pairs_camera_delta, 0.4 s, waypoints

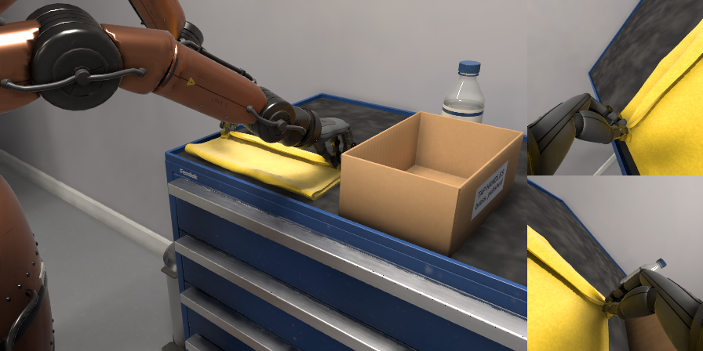R 134 -31 928, 34 70 62, 70 -63 33, 0, tips 11 30 105, 14 41 105, 3 43 106, -11 38 102. L -72 -105 1092, 2 90 43, -66 33 -68, 0, tips 13 -31 105, 18 -42 106, 4 -41 106, -11 -38 103. Camera 1293, -2 -90 -43

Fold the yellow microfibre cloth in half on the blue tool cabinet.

R: position x=+1 y=+0 z=+0 rotation rx=+0.1 ry=+0.1 rz=-0.1 thumb thumb_x=+4 thumb_y=+22 thumb_z=-8 index index_x=+2 index_y=-11 index_z=-4 middle middle_x=+1 middle_y=-7 middle_z=-4 ring ring_x=+0 ring_y=+0 ring_z=+0 | L: position x=+1 y=+1 z=+1 rotation rx=+0.1 ry=+0.1 rz=-0.1 thumb thumb_x=+2 thumb_y=-20 thumb_z=-8 index index_x=-2 index_y=+11 index_z=-5 middle middle_x=+1 middle_y=+7 middle_z=-3 ring ring_x=+0 ring_y=+0 ring_z=+0
